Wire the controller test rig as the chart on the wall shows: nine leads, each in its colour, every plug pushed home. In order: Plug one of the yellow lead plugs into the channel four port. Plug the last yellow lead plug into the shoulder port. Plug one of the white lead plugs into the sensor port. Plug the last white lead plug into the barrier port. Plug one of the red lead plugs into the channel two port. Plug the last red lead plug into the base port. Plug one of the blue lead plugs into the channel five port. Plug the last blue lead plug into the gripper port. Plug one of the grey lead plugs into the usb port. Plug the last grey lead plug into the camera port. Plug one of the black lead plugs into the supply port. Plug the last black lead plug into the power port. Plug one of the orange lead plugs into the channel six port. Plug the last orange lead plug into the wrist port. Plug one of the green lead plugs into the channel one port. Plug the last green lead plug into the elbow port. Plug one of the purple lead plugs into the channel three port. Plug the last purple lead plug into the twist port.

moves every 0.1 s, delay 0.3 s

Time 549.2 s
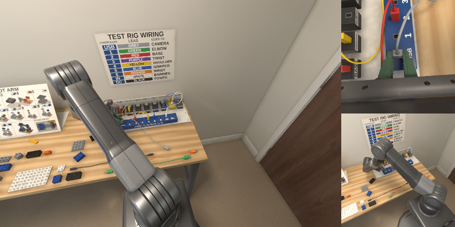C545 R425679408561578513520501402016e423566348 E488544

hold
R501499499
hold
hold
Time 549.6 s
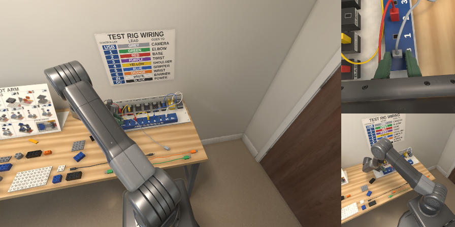C544 R425679408561578512519500402026e423566348 E488544

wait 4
R501499499
hold
hold
R500485498
R499469498
R500453498
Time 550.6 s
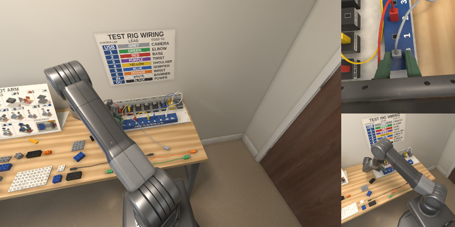C544 R425679408561578512519500402025e423566348 E488544

R504445497499499500500
R513446493492493498500
R521456488484487497500
R527476485478482496500
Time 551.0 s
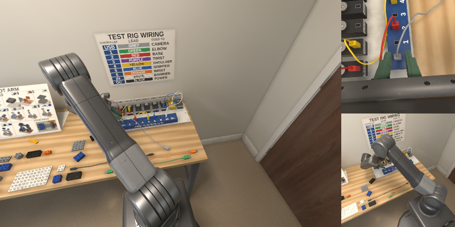C544 R425664408561578512519500402025e426559344 E488544

R530493483475479496500
R532502481473477496500
R533503480473477497500
R534504480473478498500
